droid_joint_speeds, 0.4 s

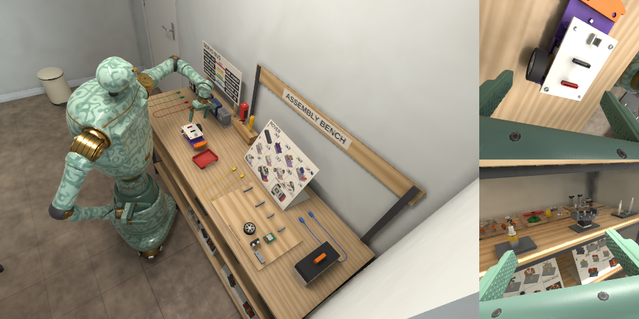R joints -19 39 -58 83 35 79 113, 207 -217 734, 96 26 -7, 27 -94 19, 110. L joints 69 84 -70 122 -113 106 -29, 322 355 991, -19 -20 -96, -51 -81 27, 109. Torso joints 353. Base. Camera 745 -859 2033, -7 67 -74, 97 20 9

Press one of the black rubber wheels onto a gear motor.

[0.00, 0.00, 0.00, 0.00, 0.00, 0.00, 0.00, 0.00, -0.13, -0.01, -0.07, -0.07, 0.09, -0.17, -0.47, 0.00, 0.000, 0.000, 0.000, 0.000]
